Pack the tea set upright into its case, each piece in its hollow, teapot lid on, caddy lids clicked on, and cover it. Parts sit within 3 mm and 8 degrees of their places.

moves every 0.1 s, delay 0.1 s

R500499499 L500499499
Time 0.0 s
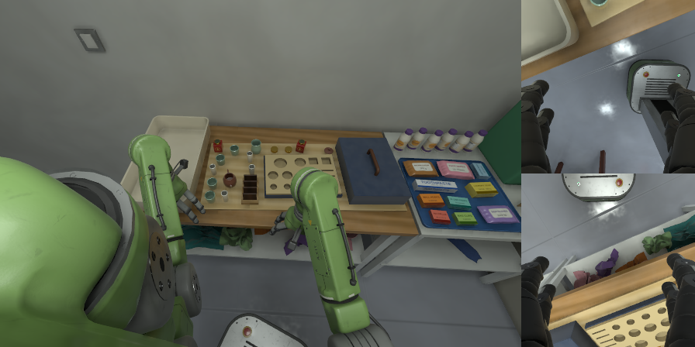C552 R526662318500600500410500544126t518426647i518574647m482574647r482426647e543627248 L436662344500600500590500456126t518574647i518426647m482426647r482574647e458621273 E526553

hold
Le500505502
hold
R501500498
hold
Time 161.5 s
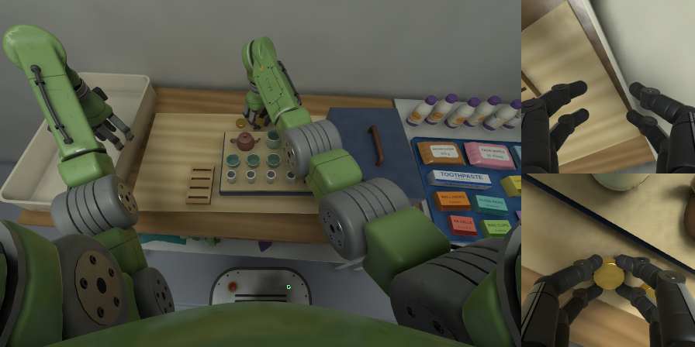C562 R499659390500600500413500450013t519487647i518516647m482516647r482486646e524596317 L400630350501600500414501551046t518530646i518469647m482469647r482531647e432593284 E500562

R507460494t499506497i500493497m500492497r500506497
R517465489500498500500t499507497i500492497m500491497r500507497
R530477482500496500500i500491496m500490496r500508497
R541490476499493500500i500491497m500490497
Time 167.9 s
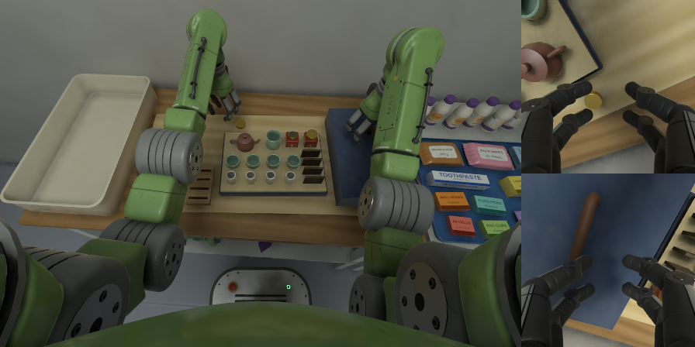C562 R578635356500600498405500470032t519476647i518524647m482524647r482476646e559598286 L473643387500600499414501551035t518526647i518474647m482474647r482526647e460590312 E500562

R541492488501519500500 L530504515
R542492487501518500500 L516502507
R542491487501516499500
R538492487500512499500
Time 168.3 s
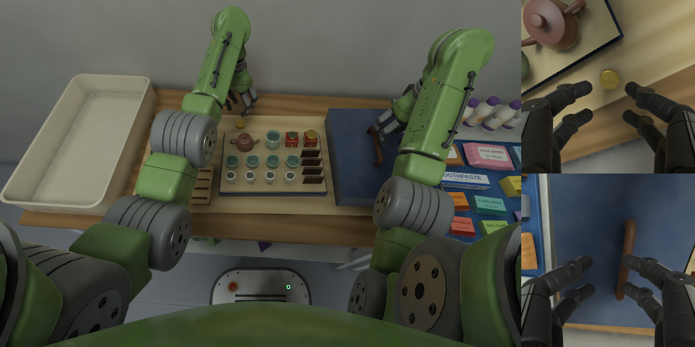C562 R598632350500600500400500498032t519476647i518524647m482524647r482476646e565597285 L482644391500600499414500551035t518526647i518474647m482474647r482526647e465588316 E500562

R531493490500507499500
R518496494
L499499499500499500500
hold
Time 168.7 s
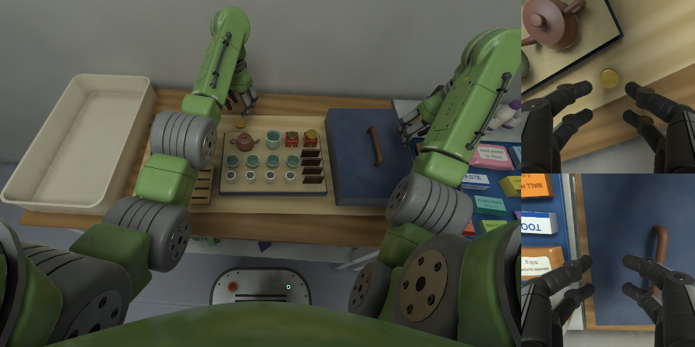C562 R605631349500600500400500502032t519476647i518524647m482524647r482476646e569595285 L481644391500600500414500551035t518526647i518474647m482474647r482526647e464588316 E500562

hold
R498498499500500500500
hold
R499499499 L498499499
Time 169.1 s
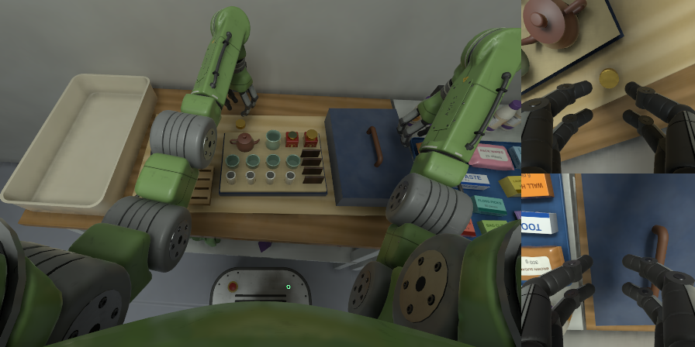C562 R604630349500600500400500502032t519476647i518524647m482524647r482476646e569595285 L481644391500600500414500550035t518526647i518474647m482474647r482526647e465588316 E500562

L497500498
hold
hold
L499499499
